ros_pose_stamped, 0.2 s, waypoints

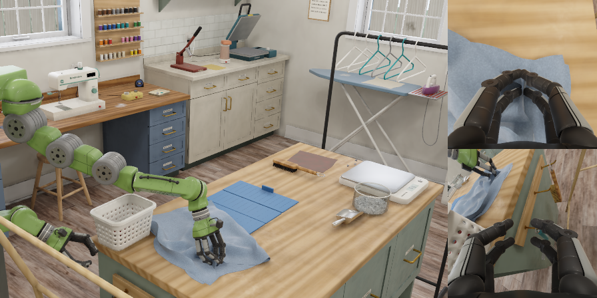R 445 180 936, 66 53 -53, 28 -83 -48, 28, tips 19 -22 146, 18 22 147, -18 22 147, -18 -22 147. L 752 466 929, 47 -4 -88, -9 -100 0, 0, tips 19 2 146, 18 -7 148, -18 -6 147, -18 9 147. Camera 1706 -711 1924, -58 73 -36, 77 64 5
right_pose: {position: {x: 0.4446, y: 0.1803, z: 0.9357}, orientation: {x: -0.875, y: -0.033, z: -0.385, w: 0.291}}
right_gripper: {position: 0.0279}
right_thumb: {thumb_x: 0.0186, thumb_y: -0.0220, thumb_z: 0.1463}
right_index: {index_x: 0.0184, index_y: 0.0220, index_z: 0.1465}
right_middle: {middle_x: -0.0184, middle_y: 0.0222, middle_z: 0.1465}
right_ring: {ring_x: -0.0184, ring_y: -0.0222, ring_z: 0.1465}
left_pose: {position: {x: 0.7524, y: 0.4665, z: 0.9287}, orientation: {x: 0.969, y: -0.043, z: 0.241, w: 0.009}}
left_gripper: {position: 0.0000}
left_thumb: {thumb_x: 0.0187, thumb_y: 0.0019, thumb_z: 0.1465}
left_index: {index_x: 0.0184, index_y: -0.0066, index_z: 0.1483}
left_middle: {middle_x: -0.0184, middle_y: -0.0065, middle_z: 0.1470}
left_ring: {ring_x: -0.0184, ring_y: 0.0087, ring_z: 0.1471}

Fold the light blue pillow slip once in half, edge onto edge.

right_pose: {position: {x: 0.4447, y: 0.1803, z: 0.9357}, orientation: {x: -0.875, y: -0.033, z: -0.385, w: 0.291}}
right_gripper: {position: 0.0283}
right_thumb: {thumb_x: 0.0186, thumb_y: -0.0218, thumb_z: 0.1463}
right_index: {index_x: 0.0184, index_y: 0.0219, index_z: 0.1466}
right_middle: {middle_x: -0.0184, middle_y: 0.0221, middle_z: 0.1466}
right_ring: {ring_x: -0.0184, ring_y: -0.0221, ring_z: 0.1466}
left_pose: {position: {x: 0.7516, y: 0.4635, z: 0.9281}, orientation: {x: 0.969, y: -0.043, z: 0.241, w: 0.010}}
left_gripper: {position: 0.0003}
left_thumb: {thumb_x: 0.0185, thumb_y: -0.0312, thumb_z: 0.1220}
left_index: {index_x: 0.0184, index_y: 0.0424, index_z: 0.1073}
left_middle: {middle_x: -0.0184, middle_y: 0.0385, middle_z: 0.1100}
left_ring: {ring_x: -0.0184, ring_y: -0.0380, ring_z: 0.1094}
